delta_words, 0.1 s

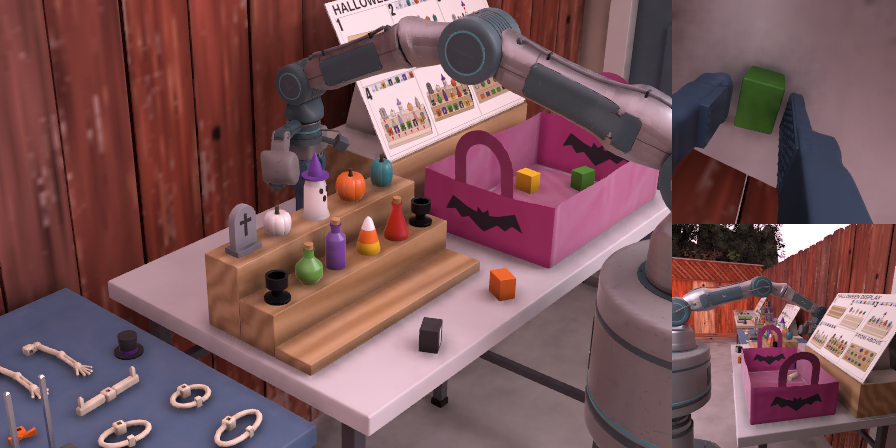R -64 819 1784, 0 100 0, -41 0 -91, 40. Base. Camera 861, 0 43 90, 100 1 0

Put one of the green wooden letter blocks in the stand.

R down 18 away 1 tipaway 0 B500500500
